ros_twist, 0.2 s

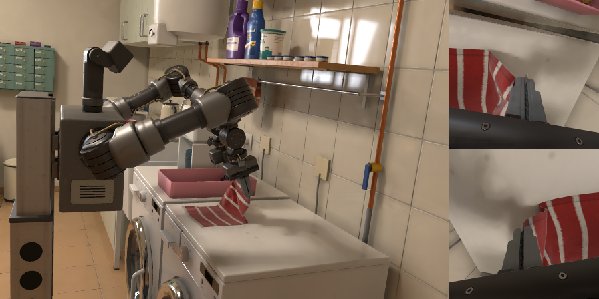R 568 -89 960, 37 0 -93, -93 -1 -37, 3. L 574 89 974, 37 0 -93, 93 0 37, 2. Base. Camera -46 -1429 1375, 35 92 -18, 94 -34 8

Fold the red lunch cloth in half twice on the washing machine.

right_twist: {linear: {x: 0.055, y: 0.004, z: -0.019}, angular: {x: -0.01, y: -0.08, z: 0.00}}
right_gripper: {position: 0.000}
left_twist: {linear: {x: 0.072, y: 0.001, z: -0.053}, angular: {x: 0.01, y: -0.10, z: 0.00}}
left_gripper: {position: 0.005}
cmd_vel: {linear: {x: 0.000, y: 0.000}, angular: {z: 0.00}}
